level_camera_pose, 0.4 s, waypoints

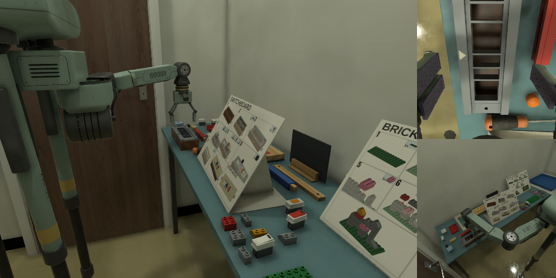R -127 313 1221, 0 100 0, 95 0 31, 97. Base. Camera 1184, 0 32 95, 100 1 0
R468578555500600500595500531097 B500500500

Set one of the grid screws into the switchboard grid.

R468578555499600500595501531098 B506526501
